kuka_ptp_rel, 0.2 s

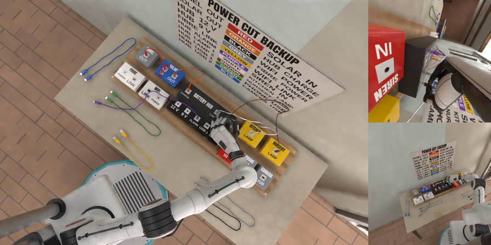R joints 11 56 74 -75 -91 5, 809 119 106, 74 54 -41, -58 81 3, 0, tips 25 53 154, 26 79 157, 9 64 90, -14 61 81, -31 59 74. Torso joints 487. Base. Camera 529 49 1277, 7 13 -99, 86 -51 0

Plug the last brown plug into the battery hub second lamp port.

PTP_REL {A1 -0.14, A2 0.15, A3 -0.08, A4 0.04, A5 0.15, A6 -0.11}
